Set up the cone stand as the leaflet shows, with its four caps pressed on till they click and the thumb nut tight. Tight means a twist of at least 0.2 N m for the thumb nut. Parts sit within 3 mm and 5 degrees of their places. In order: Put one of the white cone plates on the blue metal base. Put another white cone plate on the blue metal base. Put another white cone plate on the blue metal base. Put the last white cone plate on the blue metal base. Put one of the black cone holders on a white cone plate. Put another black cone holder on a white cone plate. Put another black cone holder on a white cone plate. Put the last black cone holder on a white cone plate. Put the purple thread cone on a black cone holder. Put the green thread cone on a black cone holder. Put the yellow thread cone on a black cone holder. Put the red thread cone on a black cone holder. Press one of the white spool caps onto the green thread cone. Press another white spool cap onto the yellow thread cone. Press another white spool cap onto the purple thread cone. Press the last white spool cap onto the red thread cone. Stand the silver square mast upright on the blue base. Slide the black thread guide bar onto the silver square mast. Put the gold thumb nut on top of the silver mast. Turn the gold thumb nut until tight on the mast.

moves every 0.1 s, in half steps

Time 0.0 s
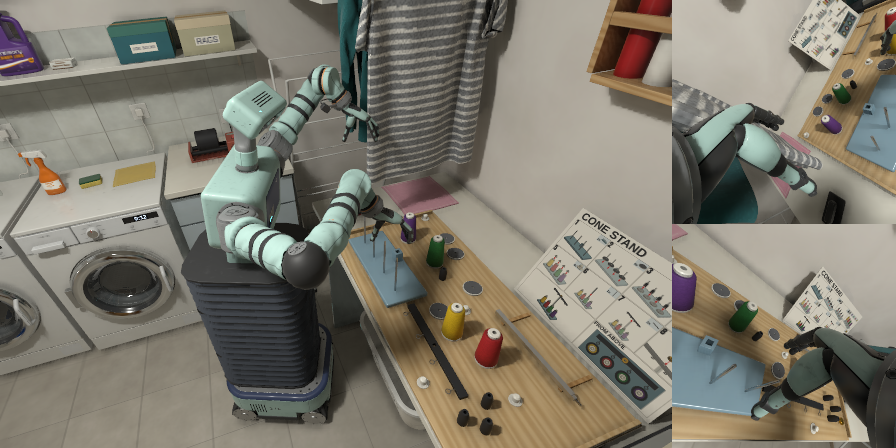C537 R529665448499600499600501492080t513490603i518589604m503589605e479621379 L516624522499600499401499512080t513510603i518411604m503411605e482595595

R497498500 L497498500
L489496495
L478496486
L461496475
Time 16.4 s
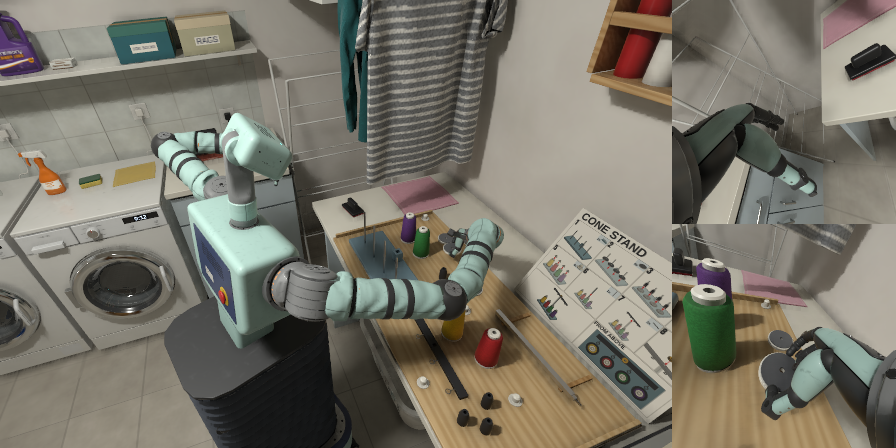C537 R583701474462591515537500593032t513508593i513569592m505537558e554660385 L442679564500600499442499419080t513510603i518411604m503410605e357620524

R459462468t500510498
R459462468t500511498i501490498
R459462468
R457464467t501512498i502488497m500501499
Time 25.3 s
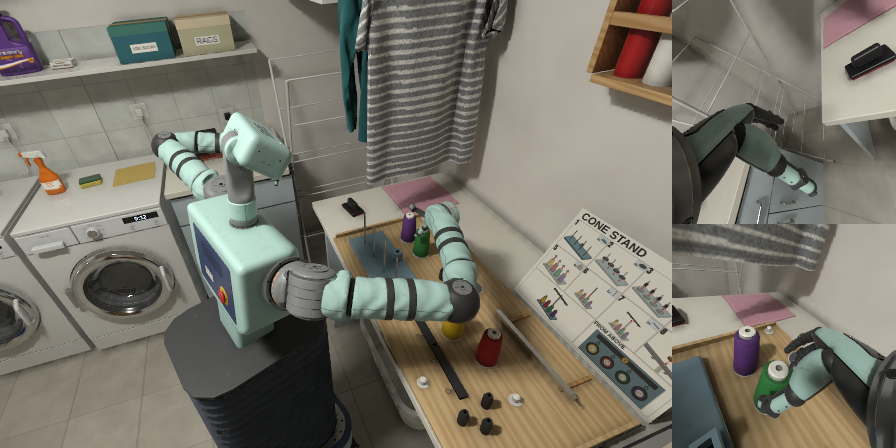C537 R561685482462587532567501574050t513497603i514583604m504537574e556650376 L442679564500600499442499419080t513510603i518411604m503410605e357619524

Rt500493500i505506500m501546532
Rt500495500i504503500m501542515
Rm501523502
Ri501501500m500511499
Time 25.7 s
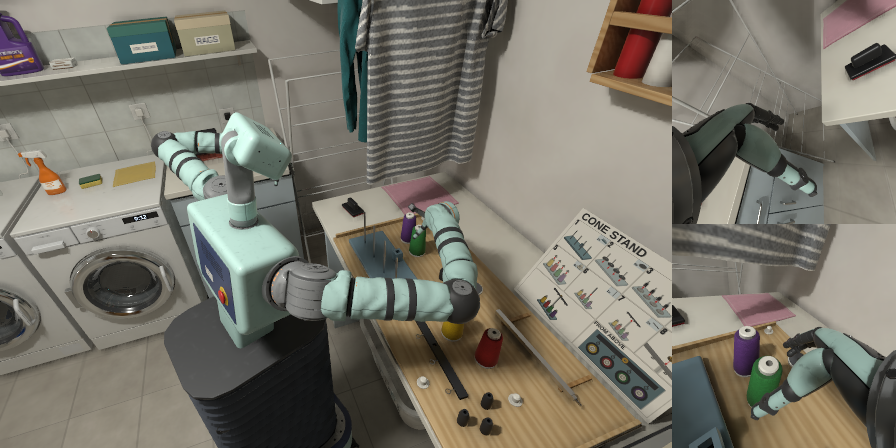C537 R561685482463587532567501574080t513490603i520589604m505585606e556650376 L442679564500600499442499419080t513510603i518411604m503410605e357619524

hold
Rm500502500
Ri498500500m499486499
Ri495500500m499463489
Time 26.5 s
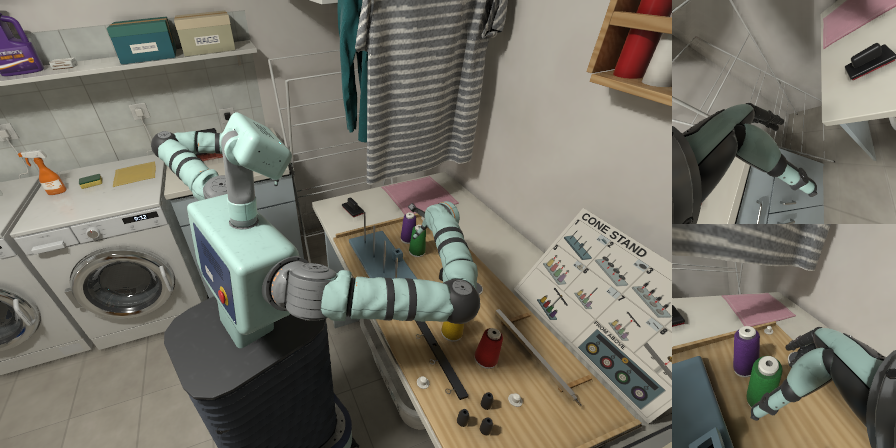C537 R561685482463587532567501574061t513490603i514589604m505539572e556650376 L442679564500600499442499419080t513510603i518411604m503410605e357619524

Rm500498494
Rm500499495
hold
hold
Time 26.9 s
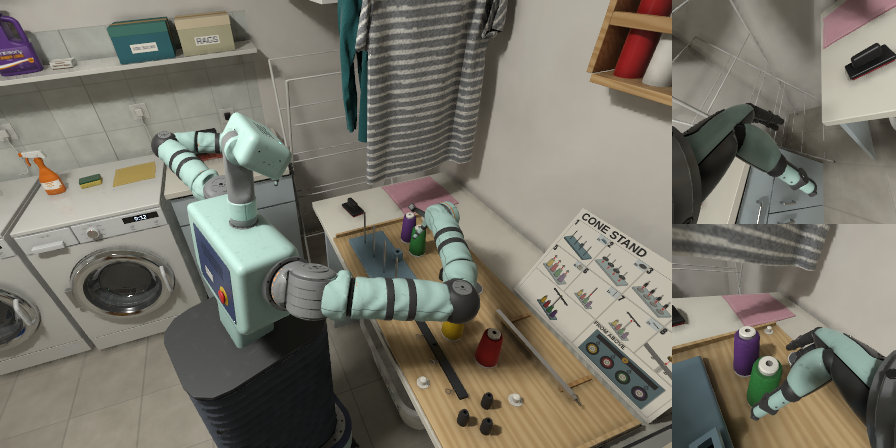C537 R561685482463587532567501574060t513490603i513589604m505536563e556650376 L442679564500600499442499419080t513510603i518411604m503410605e357619524

hold
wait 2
R520506490501506498500t500504501i500496501
R543516484500514497500t500509500i500490499
R562524483497524498500t500508499
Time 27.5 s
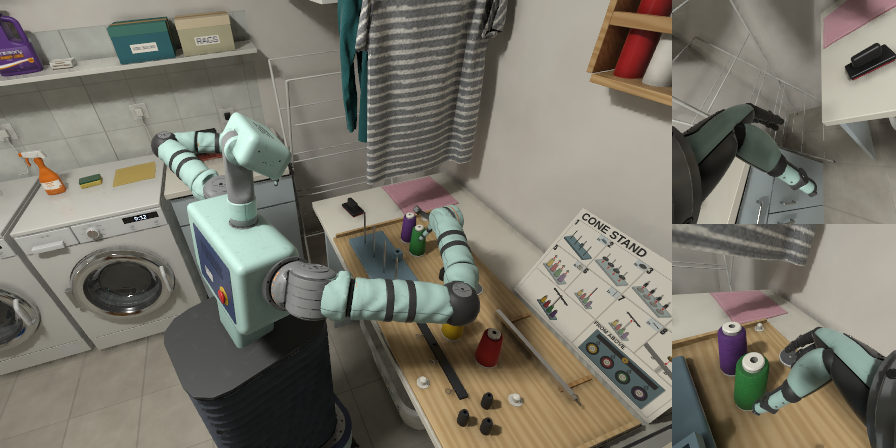C537 R567688480466587535572501569050t513496604i513581604m505536562e556651375 L442679564500600499442499419080t513510603i518411604m503410605e357619524

R573530488495532497500t500506497i500495497
R571532504495536497500t500507502i500493500m500500499
R563534525493536495500t499500500i500500499m500501500
R551534546493536495500t497500498
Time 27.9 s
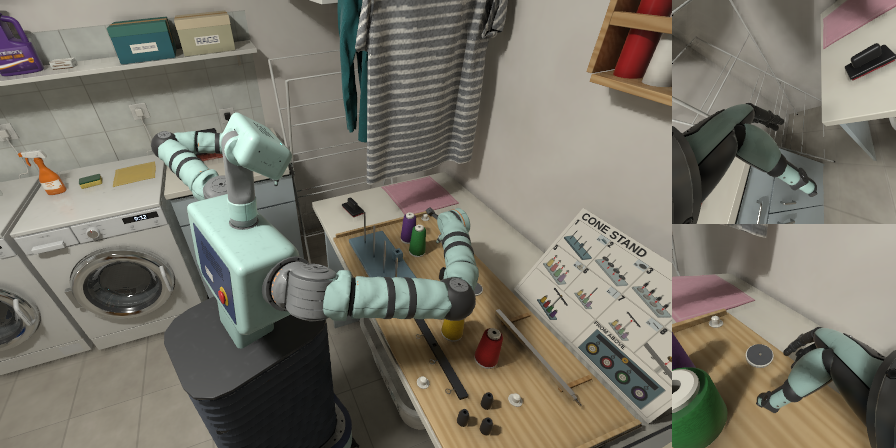C537 R581695483475589538586502551042t513501604i513576603m505537562e555653381 L442679564500600499442499419080t513510603i518411604m503410605e357619524

R536530560496536495500
R522522558496528495500t500500498
R515516545498518496500t502499499m500499500
R506508522
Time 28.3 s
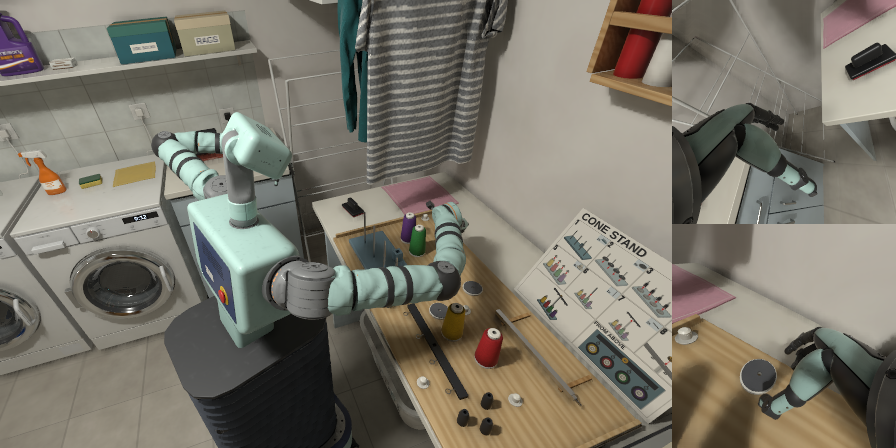C537 R588702496485591539595502532045t512500601i513579602m505537562e553657397 L442679564500600499442499419080t513510603i518411604m503410605e357619524

R502500504500504497500
hold
hold
hold
hold
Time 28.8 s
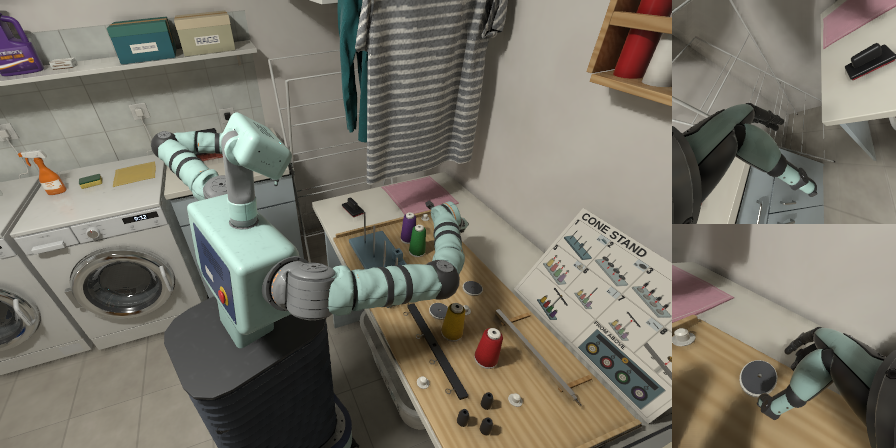C537 R588702496486591539595501531045t513500601i513579602m505536562e553657399 L442679564500600499442499419080t513510603i518411604m503410605e357619524

hold
R500496500
hold
hold
hold
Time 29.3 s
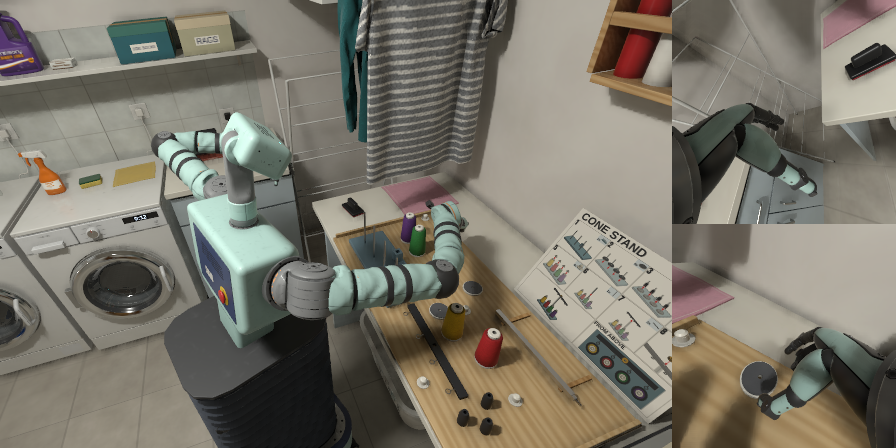C537 R589702497486591539595501531045t513500601i513579602m505536562e552657399 L442679564500600499442499419080t513510603i518411604m503410605e357619524

R497510505
R495524511
R494532515
R494534515
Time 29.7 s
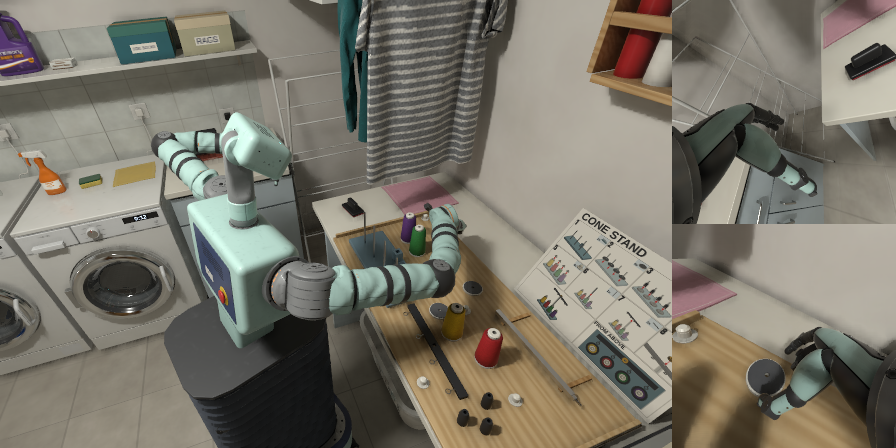C537 R588707499486591539595501531045t513500601i513579602m505536562e551660403 L442679564500600499442499419080t513510603i518411604m503410605e357619524

R495528511
R495518507
R497506500
R498500496t499500500
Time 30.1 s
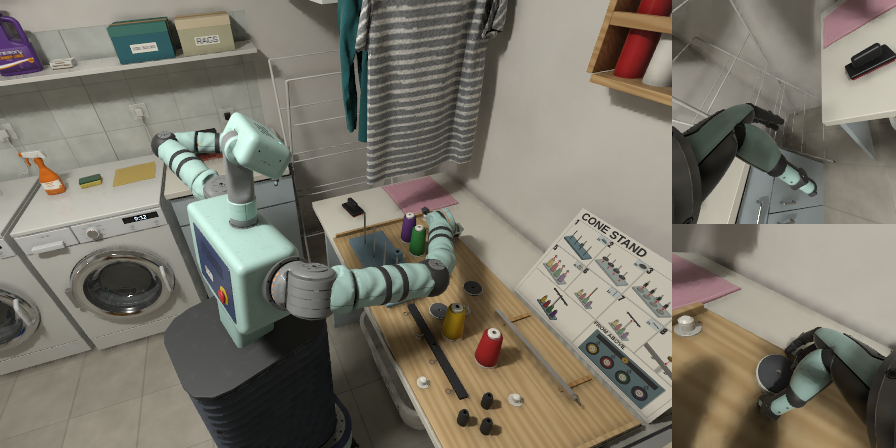C537 R587711501486591539595501531045t513500601i513579602m505536562e549662405 L442679564500600499442499419080t513510603i518411604m503410605e357619524

hold
Ri499499500
Rt499502499i499496497
R498504499t499505494i499494494e499498504
R499508502i500495494e497500508
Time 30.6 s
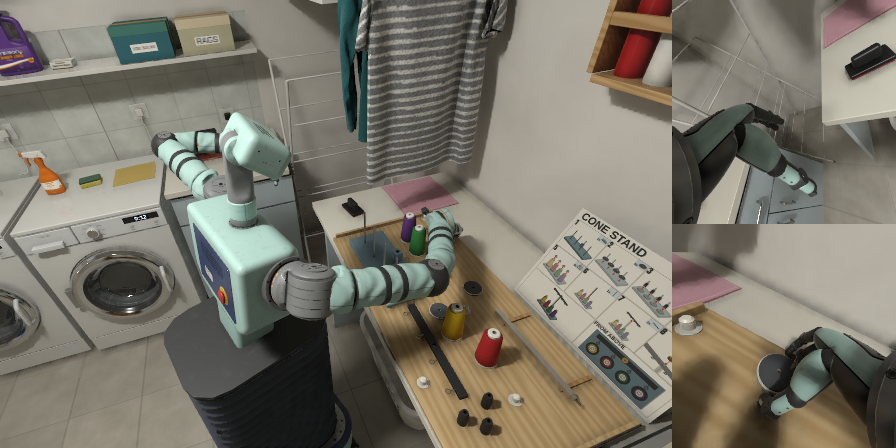C537 R587712502486591539595501531041t513501599i512575599m505536562e549662405 L442679564500600499442499419080t513510603i518411604m503410605e357619524

R500506500501500498500t499505494i500496494e498504506
R501502498t499505495i500496495
Rt499505496i500496496
Rt500503501i501497501
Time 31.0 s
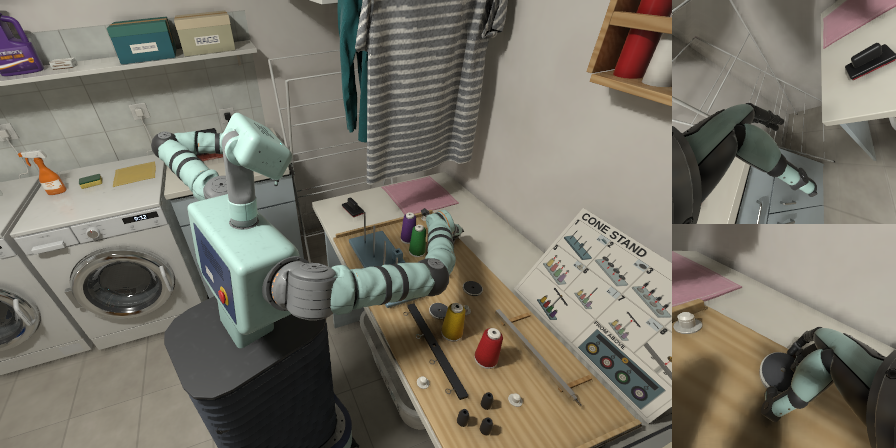C537 R587713502487591539595501531034t513507592i512571592m505536562e549662406 L442679564500600499442499419080t513510603i518411604m503410605e357620524

Rt500503503i501496502m500500498
Rt500505500i501494499
Ri500494497m500500498
R498496499m500500498
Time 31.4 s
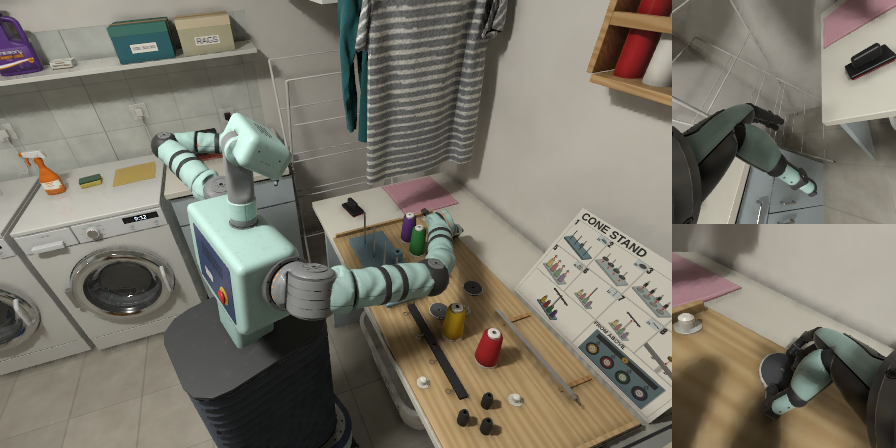C537 R587713502487591540595500531032t513508593i513569592m505536561e549662406 L442679564500600499442499419080t513510603i518411604m503410605e357620524

R498490499
R498482499
R500472497t500506499i501495499
R500458497
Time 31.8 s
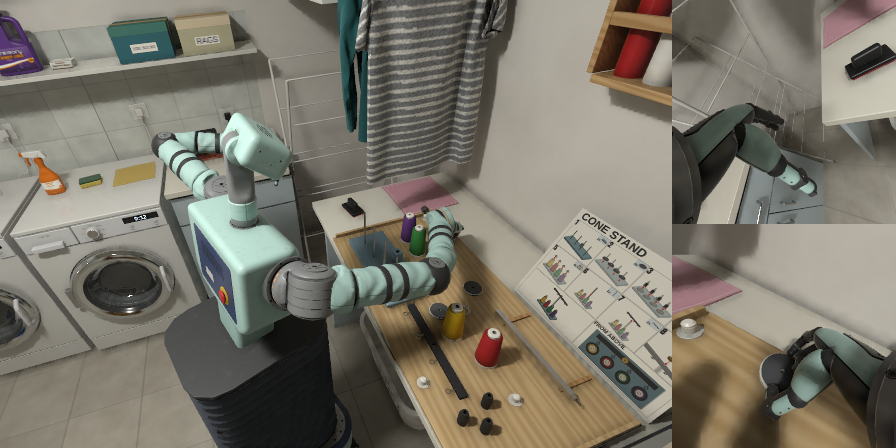C537 R587710502487591539595500531032t513508593i513569592m505536559e550660405 L442679564500600499442499419080t513510603i518411604m503410605e357620524

R498448496t500507499i501494499m500500499
R495440494
R490436490t500509498i501492498m500501498
R481436492
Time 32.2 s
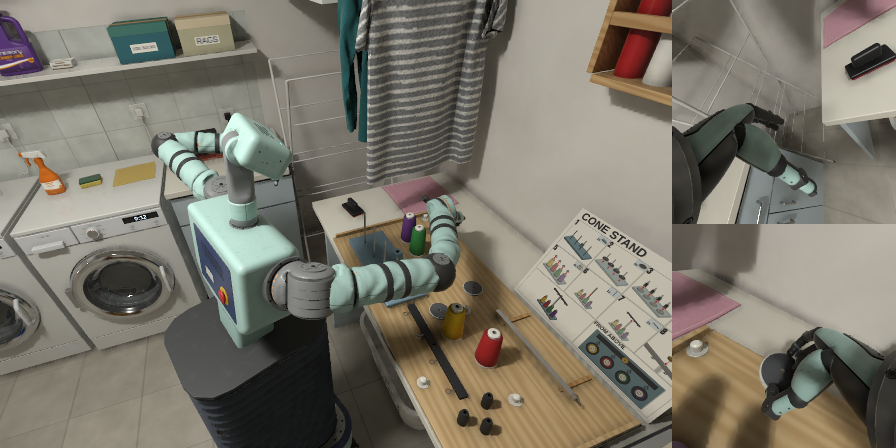C537 R586699502487591540595500531032t513508593i513569592m505536558e552655403 L442679564500600499442499419080t513510603i518411604m503410605e357620524

R477440491t500510499i501491498
R472444487e508468486
R464450484t499511498i501489497m500500499
R461454482
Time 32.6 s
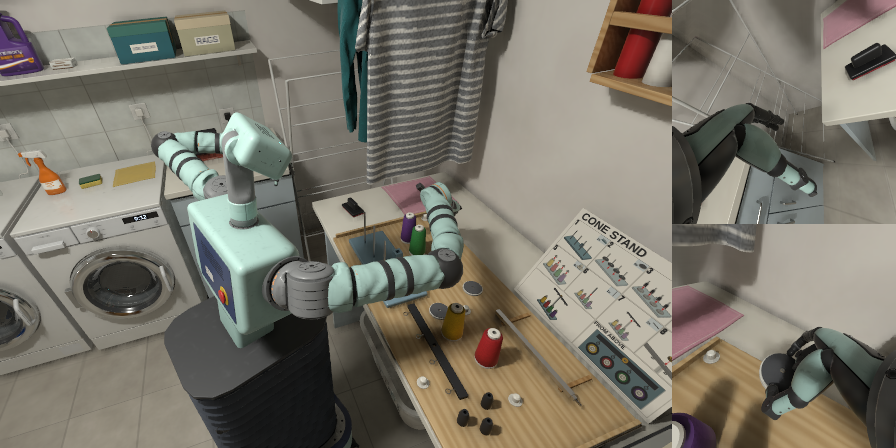C537 R580685499487591540595500531032t513509593i513569592m505537557e554648399 L442679564500600499442499419080t513510603i518411604m503410605e357619524

R457458481t500513498i501488497m500500498
R452464481
R448468480t501514497i502486496
R446472479
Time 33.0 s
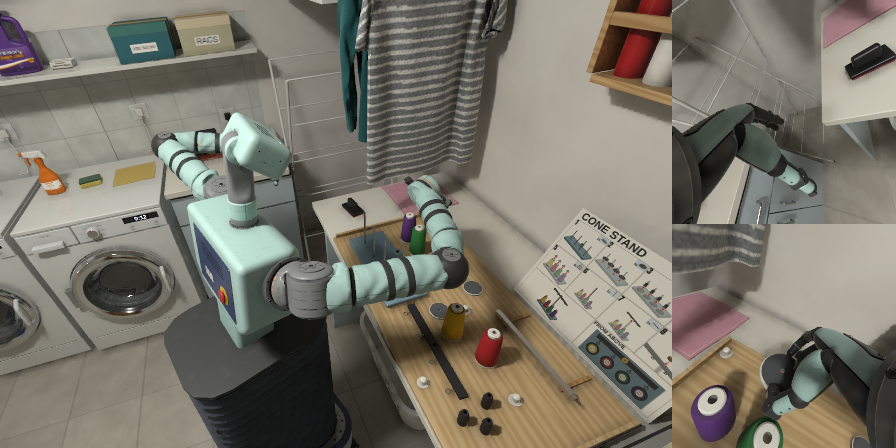C537 R569678496487591540595500531032t513509592i513569592m505537555e555644395 L442679564500600498442499419080t513510603i518411604m503410605e357619524

R445476478t501515497i502485496m500500499
R444480479
R444484479t500517496i502484495
R443486476
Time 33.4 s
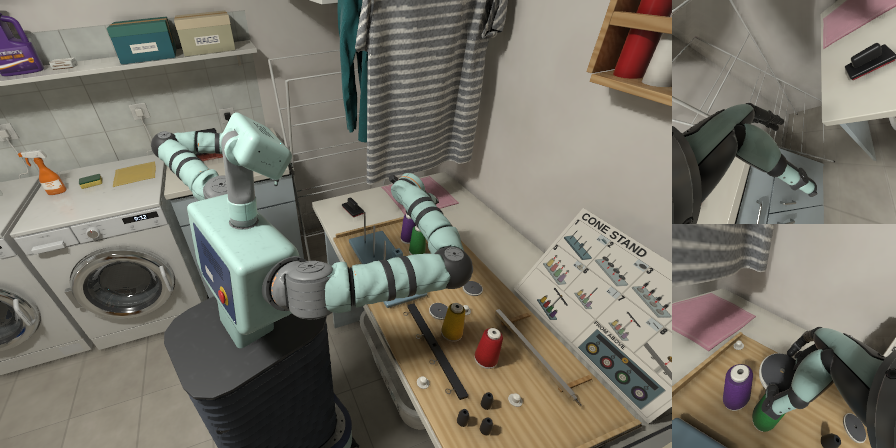C537 R557673491487591540595500531032t513509593i513569592m505537554e556641392 L442679564500600499442499419080t513510603i518411604m503410605e357619524

R441488475i503483495m500500499
R440490477
R442490478
R442490478
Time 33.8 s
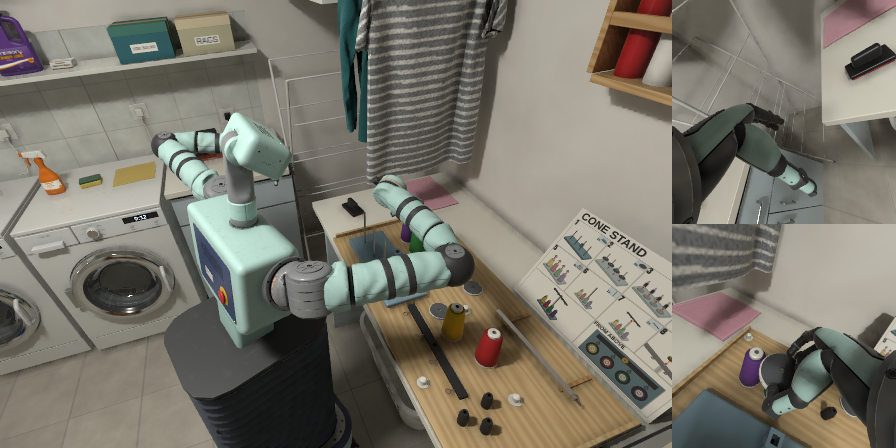C537 R544671487487591540595500531032t513509593i514570592m505537553e556638391 L442679564500600499442499419080t513510603i518411604m503410605e357619524

R442492478e498478506
R440494477
R441494475
R441494475
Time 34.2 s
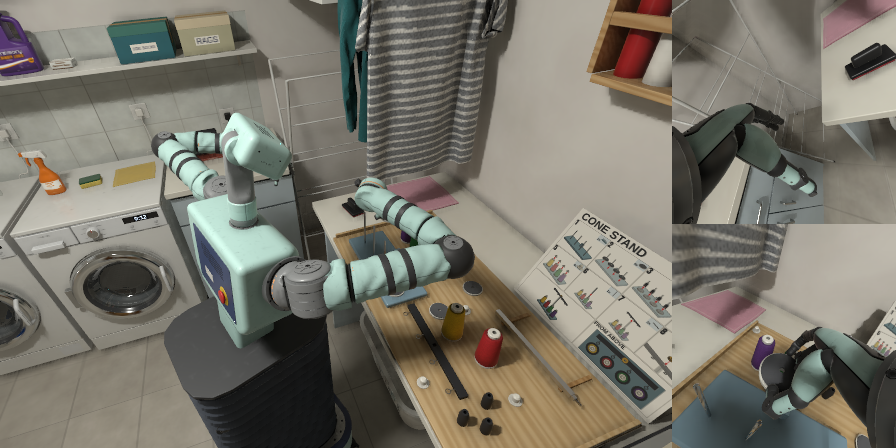C537 R531670482487591540595500531032t513509593i514570592m505537553e555633393 L442679564500600499442499419080t513510603i518411604m503410605e357620524

R443498476
R452506481
R466512486
R483510490
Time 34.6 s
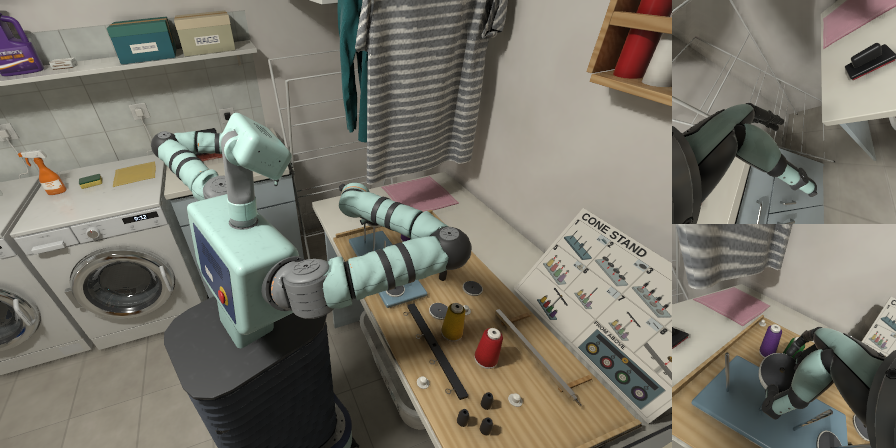C537 R521672478487591540595500531032t513509593i514570592m505537553e554631396 L442679564500600499442499419080t513510603i518411604m503410605e357620524

hold
R500498497
hold
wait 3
R498498496
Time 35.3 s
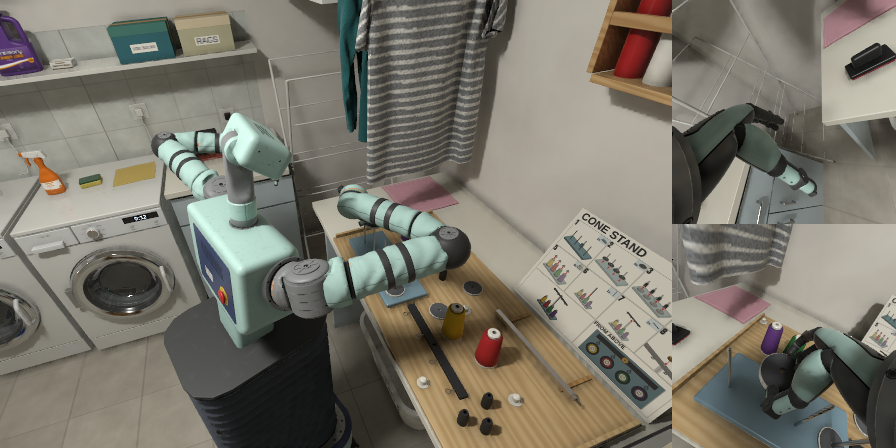C537 R520673478487591539595500531032t513509593i514570592m505537553e554631396 L442679564500600499442499419080t513510603i518411604m503410605e357620524

hold
hold
hold
R501502498
R502506497
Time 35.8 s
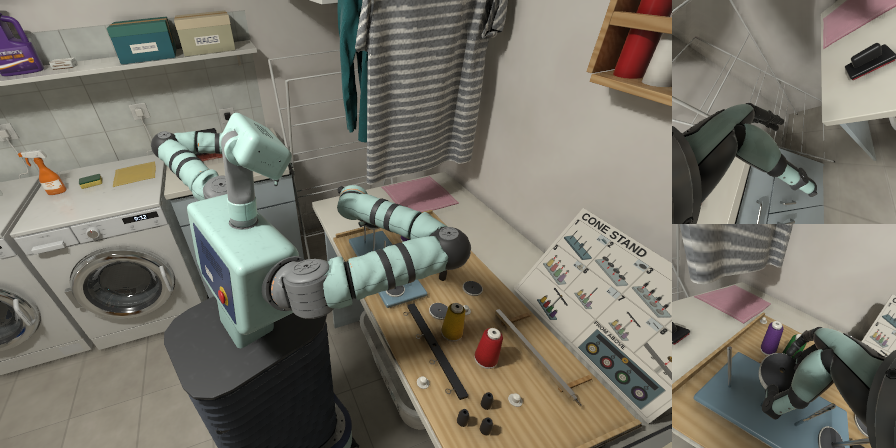C537 R520673478487591539595500531032t513509593i514570592m505537553e554631396 L442679564500600499442499419080t513510603i518411604m503410605e357620524

R502506497
R500506497
R498510496
R500514497
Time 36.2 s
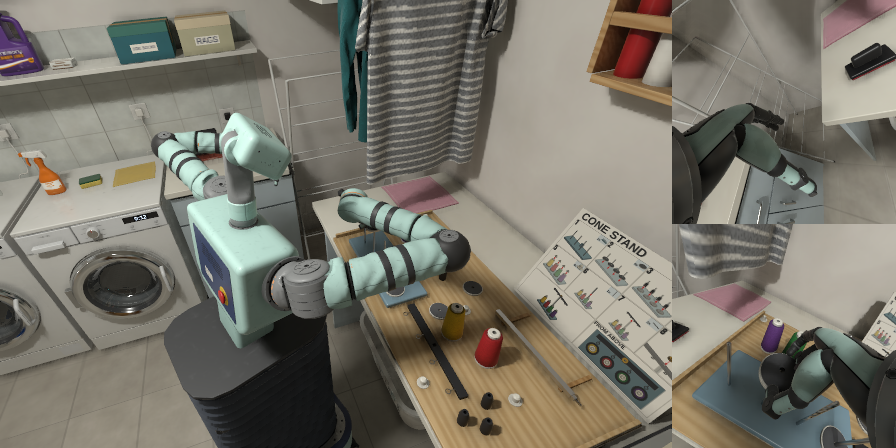C537 R520676478487591539595500531032t513509593i514570592m505537553e554633396 L442679564500600499442499419080t513510603i518411604m503410605e357620524

R501522496
R502532494
R501542496
R498548496
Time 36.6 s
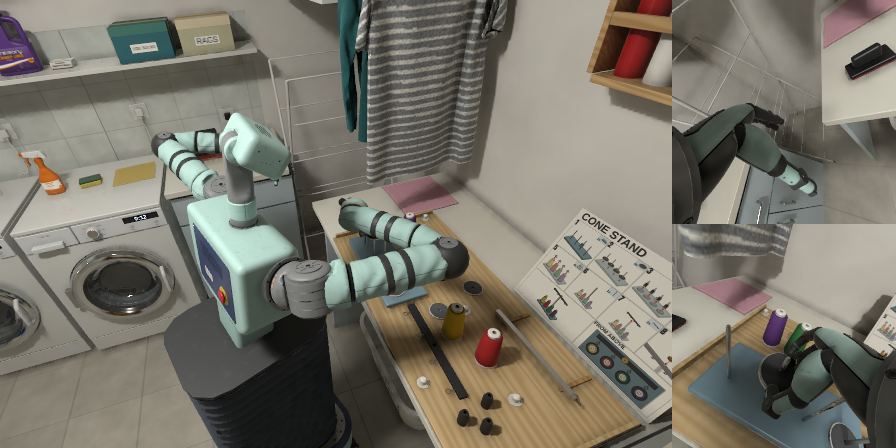C537 R520684478487591539595500531032t513509593i514570592m505537553e555638397 L442679564500600499442499419080t513510603i518411604m503410605e357620524

R500550497
R500550500
R498548499
R500550497
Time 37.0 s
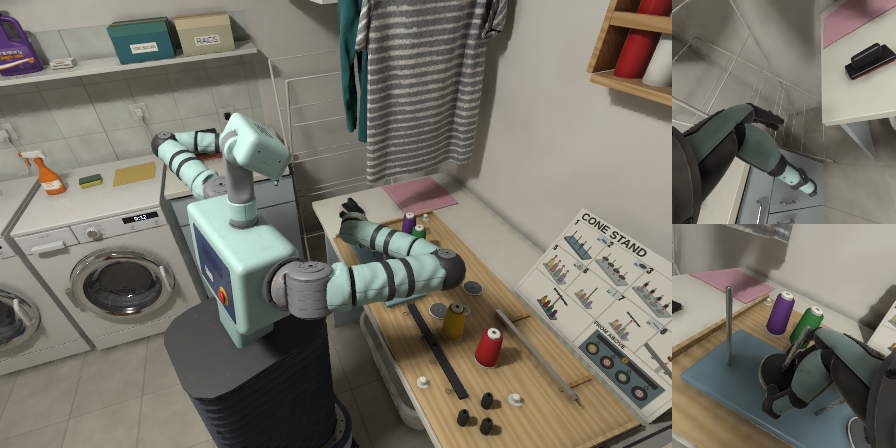C537 R520696478487591539595500531032t513509593i514570592m505537553e554647397 L442679564500600499442499419080t513510603i518411604m503410605e357620524

R500550497
R498548499
R498538499t501518495
R500526497e496532492
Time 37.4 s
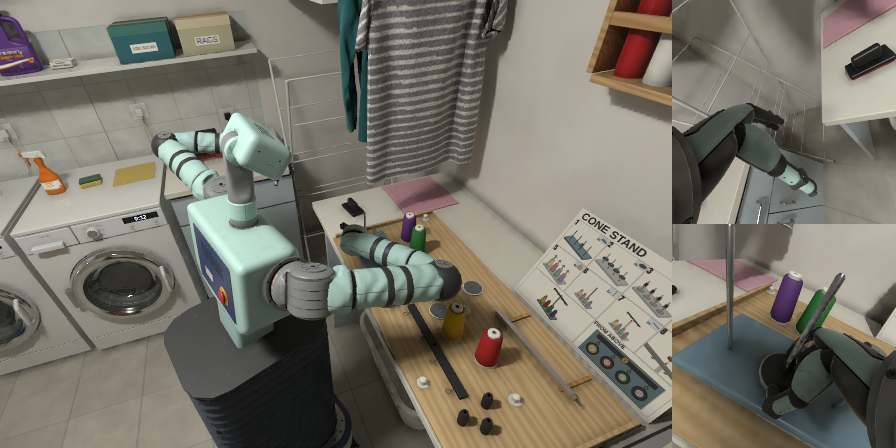C537 R520706478487591539595500531032t513509593i514570592m505537553e553656397 L442679564500600499442499419080t513510603i518411604m503410605e357620524

R501512496e497524493
hold
hold
hold
Rt499513497i501486497
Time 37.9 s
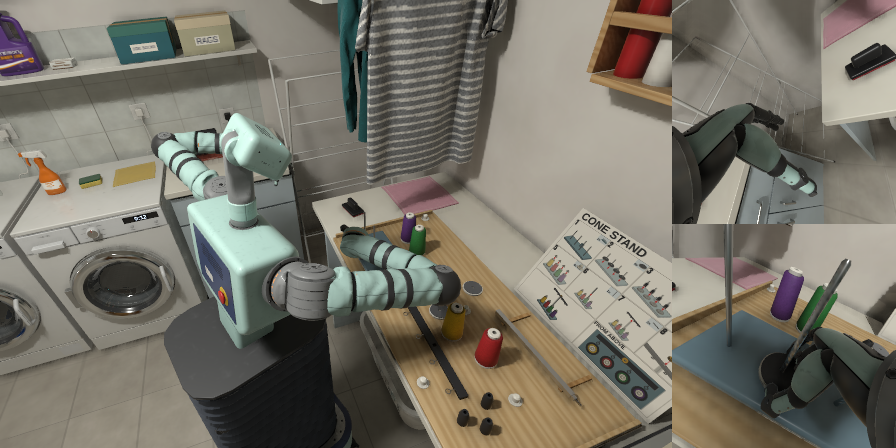C537 R520707478487591539595501531032t515509593i514570592m505537553e553659396 L442679564500600499442499419080t513510603i518411604m503410605e357620524

R500498500t500505499i500495499e498508499
Rt500499501i500500501e497514498
Rt502498502i501502502
Rt502498503i501503503
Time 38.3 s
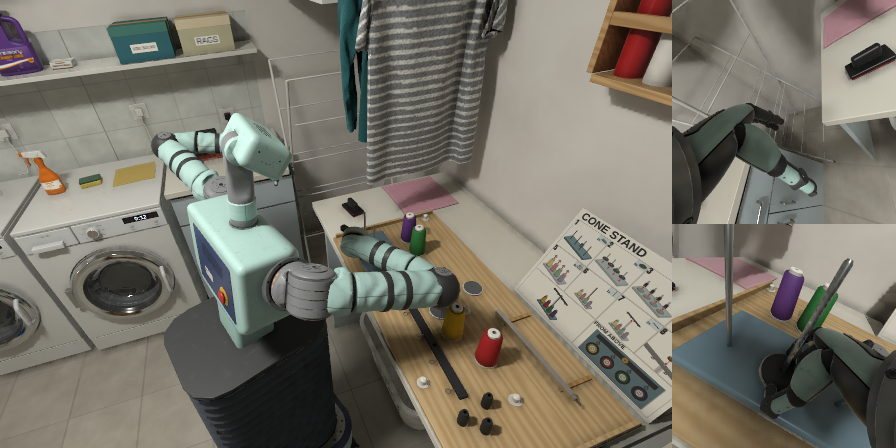C537 R520707478487591539595500531034t515508594i514571593m505537553e553660396 L442679564500600499442499419080t513510603i518411604m503410605e357620524

Rt500497504i500504504
Rt499495506i500506507m500500501
Rt497492507i499505507m500499505
Rt497493505m500500505
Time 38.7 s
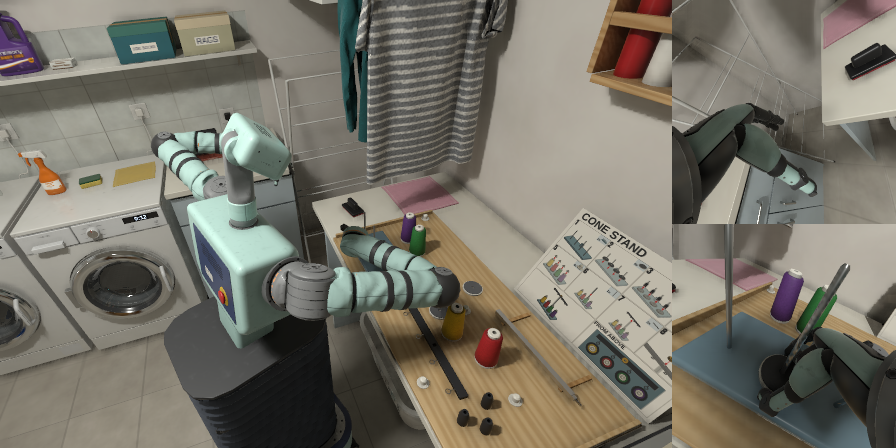C537 R520706478487591540595500531041t516503601i513577601m505537556e553660395 L442679564500600499442499419080t513510603i518411604m503410605e357620524

Rt495494502i499502502m500500505
R498504499i499502501m500500505
R497502498t493495499e497512498
R497494498t492496499e497514498
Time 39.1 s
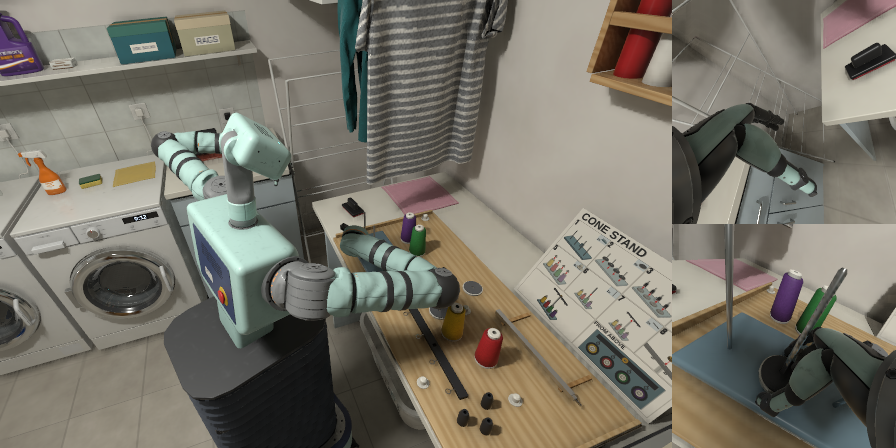C537 R520706478487591540595501531046t513499602i513579603m505536562e553660395 L442679564500600499442499419080t513510603i518411604m503410605e357619524

R500474497t493497499
R500452497t497499499i500500499
R500436497t502501499i500499499
R501428498t504502500
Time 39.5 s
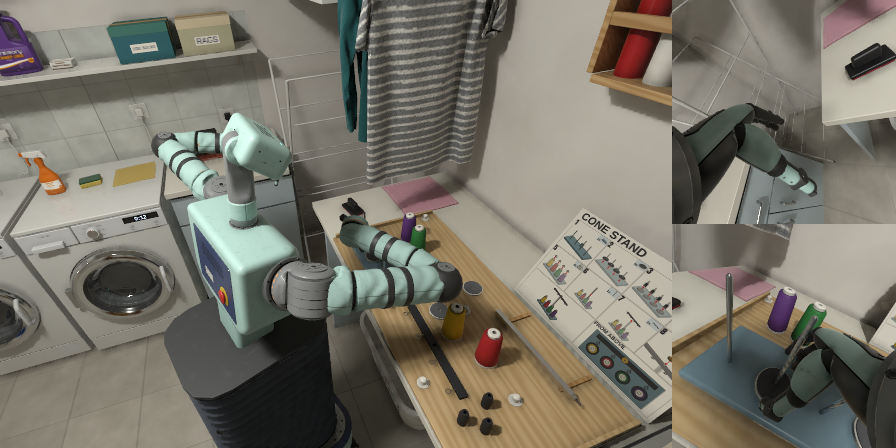C537 R520695478487591540595500531046t510499601i512579602m505537562e553656396 L442679564500600499442499419080t513510603i518411604m503410605e357620524

R504420498
R506416495
R518410488
R535410478500498500500
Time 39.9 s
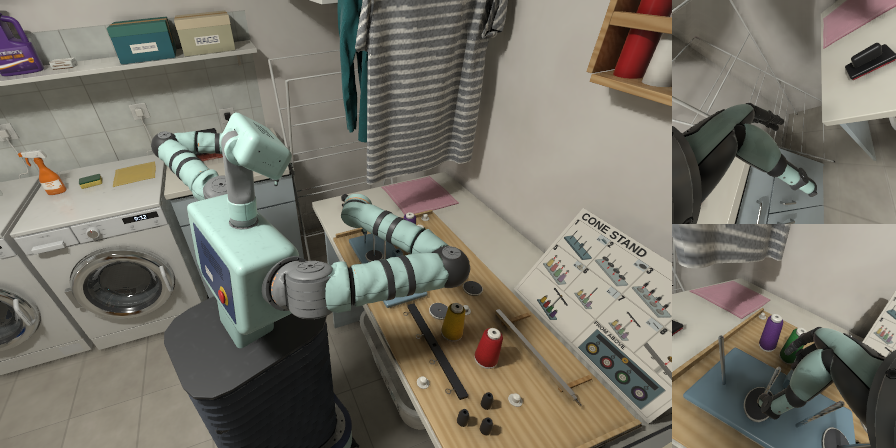C537 R523677477487591540595500531045t513500601i512578602m505537562e555643394 L442679564500600498442499419080t513510603i518411604m503410605e357620524

R558436463500494500500
R579468451500490500500
R589498448500490500500
R589518451500488500500
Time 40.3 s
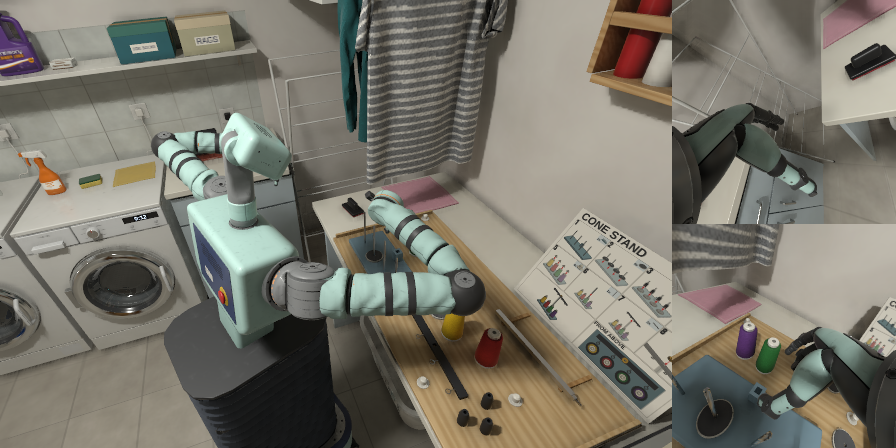C537 R541672467483591538592501538045t513500601i512578602m505537562e556641374 L442679564500600499442499419080t513510603i518411604m503410605e357620524

R585532453500488500500
R583540453500488500500
R581542452501486498500
R582544451501486498500
